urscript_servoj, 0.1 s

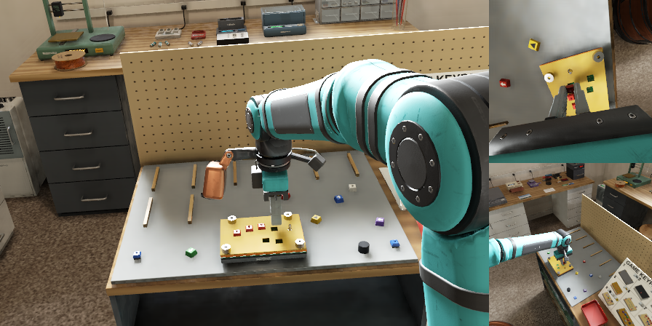R joints 8 11 103 0 66 -73, 739 -97 805, 0 0 -100, -90 43 0, 15. Base. Camera -30 287 1412, 81 -34 -49, -42 -91 -6
servoj([0.1434, 0.2000, 1.7891, 0.0023, 1.1476, -1.2744])
rq_move(221)
set_base([0.000, 0.000, 0.0000])

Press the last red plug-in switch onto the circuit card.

servoj([0.1384, 0.2046, 1.8011, 0.0033, 1.1321, -1.3110])
rq_move(234)
